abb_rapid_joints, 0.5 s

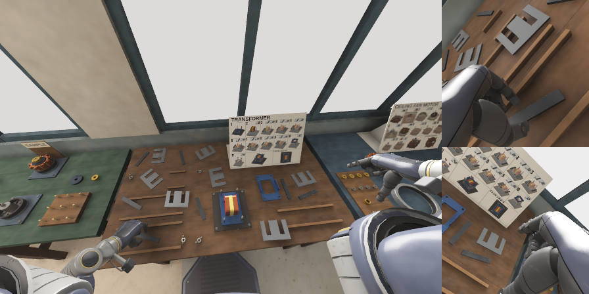R joints 98 44 -31 110 67 -113 -29, 283 -484 1119, 0 0 -100, 100 8 0, 72, tips 15 -12 123, 15 105 124, 6 43 74, -10 40 66, -21 39 60. L joints -17 -41 40 110 55 -51 -53, 262 304 830, 0 0 -100, -95 32 0, 14, tips 15 -26 124, 15 -67 126, 6 -44 75, -10 -40 66, -21 -39 60. Torso joints 679. Base. Camera 108 -9 1540, 65 -7 -76, -10 -99 0
T_ROB_R: MoveAbsJ [98.4,44.2,-31.3,109.9,66.8,-113.5,-28.7], vmax, fine, tool0;
T_ROB_R: g_MoveTo 71.7;
T_ROB_R: Set_thumb [15.3,-12.4,123.0];
T_ROB_R: Set_index [15.4,105.2,123.9];
T_ROB_R: Set_middle [6.0,43.4,74.3];
T_ROB_R: Set_ring [-9.8,40.1,65.9];
T_ROB_R: Set_little [-21.2,38.9,59.7];
T_ROB_L: MoveAbsJ [-17.0,-40.6,39.5,109.7,55.0,-51.4,-53.1], vmax, fine, tool0;
T_ROB_L: g_MoveTo 13.8;
T_ROB_L: Set_thumb [15.0,-26.4,124.1];
T_ROB_L: Set_index [15.4,-66.6,125.5];
T_ROB_L: Set_middle [6.5,-43.6,74.7];
T_ROB_L: Set_ring [-9.7,-40.4,66.0];
T_ROB_L: Set_little [-21.1,-39.4,59.5];
Set_torso [678.7];
Set_base [0.0,0.0,0.0];

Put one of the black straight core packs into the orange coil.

T_ROB_R: g_MoveTo 71.5;
T_ROB_R: Set_thumb [15.4,-12.4,123.2];
T_ROB_R: Set_index [15.1,105.3,123.7];
T_ROB_R: Set_middle [5.9,43.0,75.1];
T_ROB_R: Set_ring [-9.7,40.2,66.5];
T_ROB_R: Set_little [-20.6,38.9,60.0];
T_ROB_L: MoveAbsJ [-17.0,-40.2,38.7,107.6,55.2,-49.8,-54.4], vmax, fine, tool0;
T_ROB_L: Set_thumb [14.9,-26.3,124.2];
T_ROB_L: Set_index [14.4,-67.6,125.6];
T_ROB_L: Set_middle [6.4,-43.5,74.7];
T_ROB_L: Set_ring [-9.8,-40.4,66.2];
T_ROB_L: Set_little [-21.0,-39.5,59.5];
Set_base [0.1,0.0,0.0];
